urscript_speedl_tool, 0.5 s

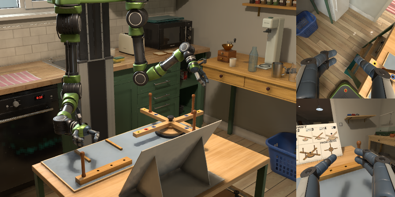R -261 711 1423, 43 0 -91, -90 0 -43, 44, tips 0 -31 145, 12 30 147, -12 30 147. L 340 645 2063, 54 82 -17, -31 0 -95, 43, tips 0 31 146, 12 -30 146, -12 -30 147. Base. Camera 847, 0 34 94, 100 0 0

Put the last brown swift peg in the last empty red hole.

speedl(in_tool([-0.036, 0.069, 0.094, -0.17, 0.01, 0.00]), a=5) # right
rq_move(166) # right
set_thumb([0.000, 0.000, 0.000]) # right
set_index([0.000, 0.000, 0.000]) # right
set_middle([0.000, 0.000, 0.000]) # right
speedl(in_tool([0.000, 0.000, 0.000, 0.00, 0.00, 0.00]), a=5) # left
rq_move(167) # left
set_thumb([0.000, 0.000, 0.000]) # left
set_index([0.000, 0.000, 0.000]) # left
set_middle([0.000, 0.000, 0.000]) # left
set_base([0.000, 0.000, 0.000])
